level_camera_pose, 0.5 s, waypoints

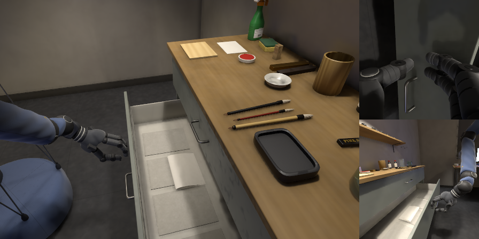R -269 733 708, 66 74 15, 72 -67 18, 20, tips 0 -22 177, 15 21 178, -15 21 179. Camera 890, -1 61 79, 100 2 0
R433683427566574515572433518020t500500500i500500500m500500500

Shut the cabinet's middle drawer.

R449682431570570516568429517020
